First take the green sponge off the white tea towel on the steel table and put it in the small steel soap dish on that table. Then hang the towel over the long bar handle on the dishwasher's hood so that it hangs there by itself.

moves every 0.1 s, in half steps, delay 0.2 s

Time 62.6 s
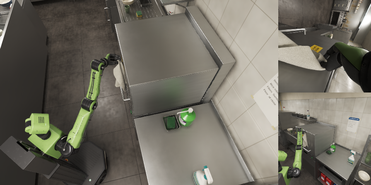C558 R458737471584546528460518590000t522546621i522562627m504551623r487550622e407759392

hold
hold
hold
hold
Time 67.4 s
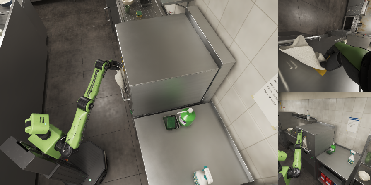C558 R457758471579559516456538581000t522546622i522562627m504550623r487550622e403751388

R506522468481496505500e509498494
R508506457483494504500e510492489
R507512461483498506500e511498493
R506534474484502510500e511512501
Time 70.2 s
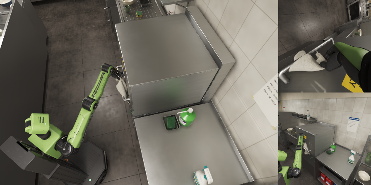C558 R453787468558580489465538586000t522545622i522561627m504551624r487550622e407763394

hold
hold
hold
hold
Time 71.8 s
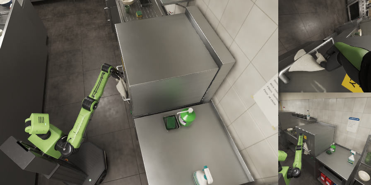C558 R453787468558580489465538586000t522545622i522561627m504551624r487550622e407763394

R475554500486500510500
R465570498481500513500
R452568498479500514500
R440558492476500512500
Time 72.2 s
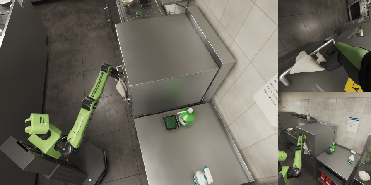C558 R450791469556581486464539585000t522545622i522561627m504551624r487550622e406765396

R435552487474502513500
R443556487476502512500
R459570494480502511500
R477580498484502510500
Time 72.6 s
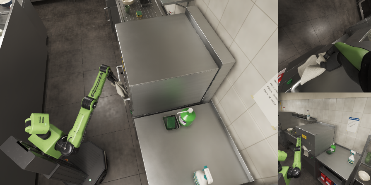C558 R439804467549583472460550577000t522545622i522561627m504551624r487550622e402770399

R489584499488502509500
R498584499492500508500
R502582501495500505500
R507572502497500505500
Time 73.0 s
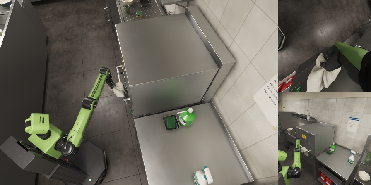C558 R433817466543582462458555572000t522545622i522561627m504551624r487550622e401778402

R509554502
R506530500
R502510500
hold
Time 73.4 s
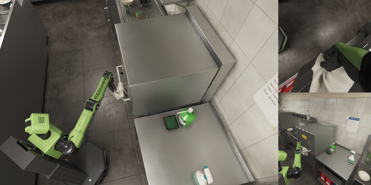C558 R433834466539582459455556570000t522545622i522561627m504551624r487550622e403788404

hold
hold
hold
hold
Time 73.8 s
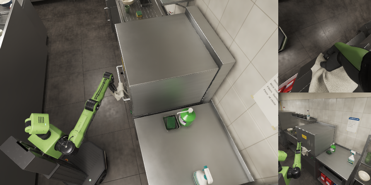C558 R434836466539582459455556570000t522545622i522561627m504551624r487550622e403788403

hold
R500502502
hold
R500500500
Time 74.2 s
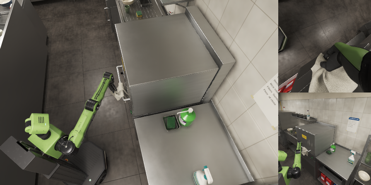C558 R434836466539582459455556570000t522545622i522561627m504551624r487550622e403788403

hold
hold
hold
hold
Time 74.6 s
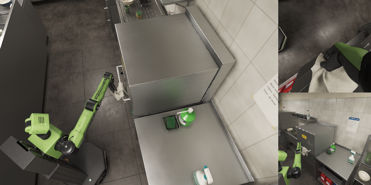C558 R434836466539583460455556570000t522545622i522561627m504551624r487550622e403788403

hold
hold
hold
hold
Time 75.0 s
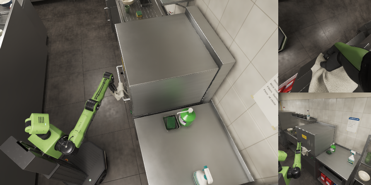C558 R434836466539583460455556570000t522545622i522561627m504551624r487550622e403788403

hold
hold
hold
hold
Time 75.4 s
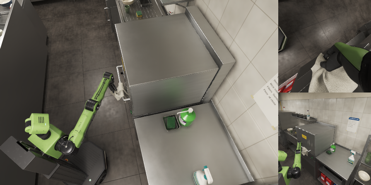C558 R434836466539583460455556570000t522545622i522561627m504551624r487550622e403788403

R501498504502500500500
R501496506504500499500
R500512502500500500500
R499530496497500503500
R501538496
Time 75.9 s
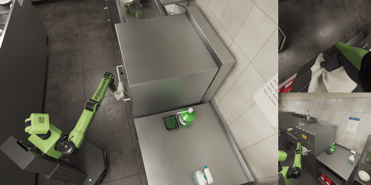C558 R434835466540583461456555571000t522545622i522561627m504551624r487550622e403788404

R502538500
R502522500
R500508500
hold
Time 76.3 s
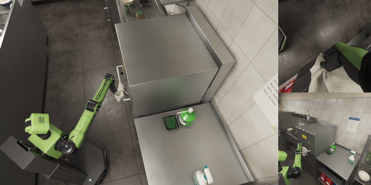C558 R434841466539583459455555570000t522545622i522561627m504551624r487550622e403791404

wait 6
Rt495506498i499487496m500501500r500501500
Rt494497500i499494497m500507501r500507501
Rt493485502i499505499m500516502r500515501
Rt493478502i499511499m500519502r500518500
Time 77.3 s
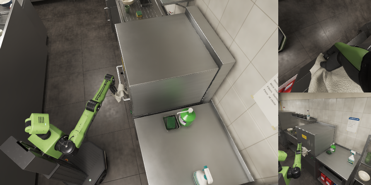C558 R434843466539583459455555570000t522545622i522561627m504551623r487550622e403791404

Rt496479502i500513500m500515501r501512499
Rt499489501i500508500r500509499
hold
hold
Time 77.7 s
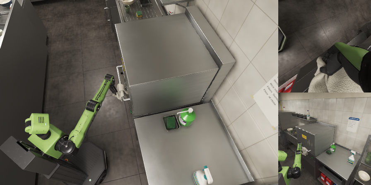C558 R434843466539583459455555570023t516528624i521567626m504567625r487566622e403791404

hold
hold
R498496500t500496500i500504500m500504500r500505500
R494484501t500487500i500513500m500513500r500514500
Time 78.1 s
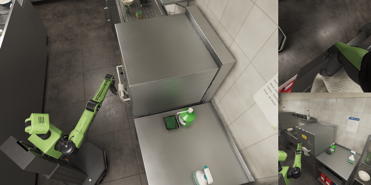C558 R434843466539583459455555570036t515521625i521572625m504572625r487572622e403791404

R488470495496502501500t500484500i500516500m500516500r500516500
R475460475485506506500r500512500
R466452455476514510500
R468442446471524509500
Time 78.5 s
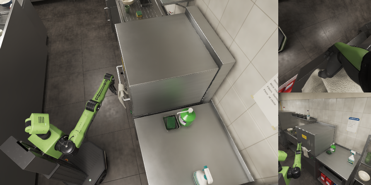C558 R433840466538583459455556570057t515511625i521583626m504583626r487584622e403790404

R475430450474532504500
R479416472489536497500
R483414496504536493500
R489426507510528491500
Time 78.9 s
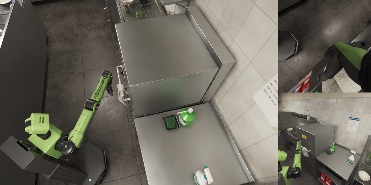C558 R427828456526576440462565566069t515505625i521589626m504589625r487589622e402785404

R496450507509516494500
R499474502
hold
hold
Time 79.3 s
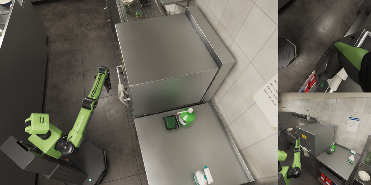C558 R424813456518577439480564574069t515505625i521589626m504589625r487589622e400777403

hold
hold
hold
hold
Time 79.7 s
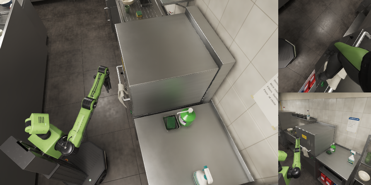C558 R424812456518577439480563575069t515505625i521589626m504589625r487589622e400777402

hold
hold
hold
hold
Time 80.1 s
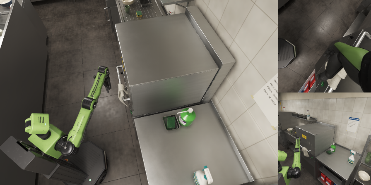C558 R424812456518577439480563575069t515505625i521589626m504589625r487589622e400777402

hold
hold
hold
hold
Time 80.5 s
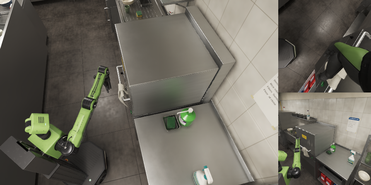C558 R424812456518577439480563575069t515505625i521589626m504589625r487589622e400777402

hold
hold
hold
hold
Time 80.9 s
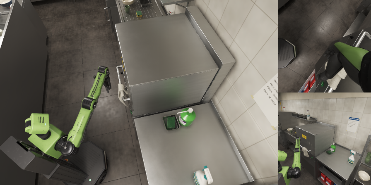C558 R424812456518577439480563575069t515505625i521589626m504589625r487589622e400777402

hold
hold
hold
hold
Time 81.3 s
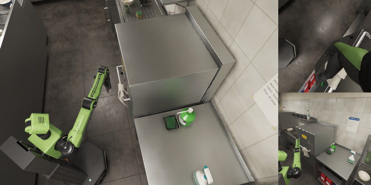C558 R424812456518577439480563575069t515505625i521589626m504589625r487589622e400777402

done
